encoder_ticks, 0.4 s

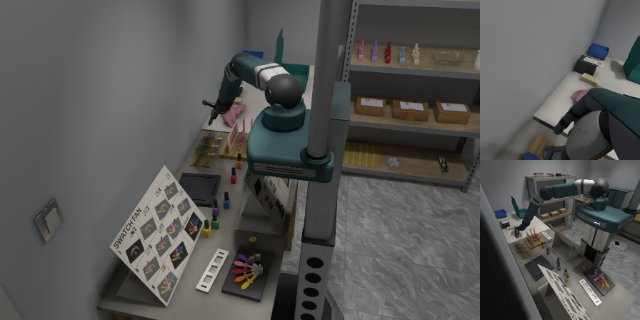R joints 55 91 54 -8 42, 501 -570 121, 45 5 -89, 5 -100 -4, 11, tips 15 29 124, 16 65 125, 6 43 74. Torso joints 935. Base. Camera -74 1110 1193, 20 -77 -60, -97 -23 -3
2673,3087,2662,1955,2524,11,15,29,124,16,65,125,6,43,74,935,0,0,2048

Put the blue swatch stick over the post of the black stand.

2673,3079,2670,1954,2524,11,15,28,124,15,65,125,6,43,74,897,0,0,2048
